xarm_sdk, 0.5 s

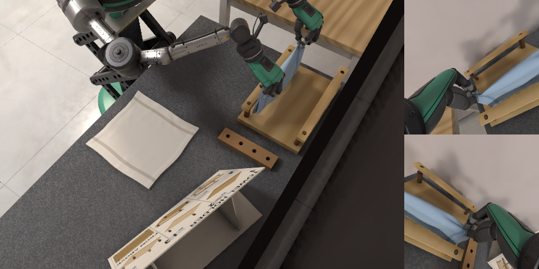R 690 -93 179, 3 0 -100, 100 0 3, 1, tips 15 36 126, 25 51 126, 7 54 126, -10 43 56, -22 42 51. L 688 144 178, 3 0 -100, -100 0 -3, 0, tips 16 -34 125, 25 -48 125, 6 -48 125, -10 -43 56, -22 -42 51. Base. Camera 924 -774 1077, -30 42 -86, 82 57 0
right.set_servo_cartesian([690.3, -93.2, 179.3, 178.1, 0.0, 90.1])
right.set_gripper_position(11)
right.move_thumb(15.0, 35.9, 125.9)
right.move_index(25.0, 50.9, 125.7)
right.move_middle(6.8, 53.5, 126.3)
right.move_ring(-10.5, 43.1, 55.7)
right.move_little(-22.1, 42.2, 50.8)
left.set_servo_cartesian([688.0, 144.4, 177.8, -178.0, 0.1, -90.0])
left.set_gripper_position(0)
left.move_thumb(15.6, -34.4, 125.2)
left.move_index(25.0, -48.5, 125.1)
left.move_middle(5.5, -48.3, 125.0)
left.move_ring(-10.0, -42.9, 55.9)
left.move_little(-22.0, -41.6, 50.8)
base.move(0.0, 0.0, 0.0)

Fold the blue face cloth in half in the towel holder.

right.set_servo_cartesian([690.2, -93.4, 179.4, 178.1, 0.0, 90.1])
right.set_gripper_position(0)
right.move_thumb(16.1, 53.0, 121.1)
right.move_index(22.6, 44.6, 123.8)
right.move_middle(6.3, 46.4, 123.0)
right.move_ring(-10.7, 43.5, 55.5)
right.move_little(-21.7, 42.2, 50.7)
left.set_servo_cartesian([687.9, 144.5, 177.9, -178.0, 0.1, -90.0])
left.move_thumb(16.5, -49.4, 120.4)
left.move_index(22.6, -42.7, 122.9)
left.move_middle(5.3, -44.4, 122.9)
left.move_ring(-10.2, -43.2, 55.9)
left.move_little(-21.6, -41.7, 50.7)
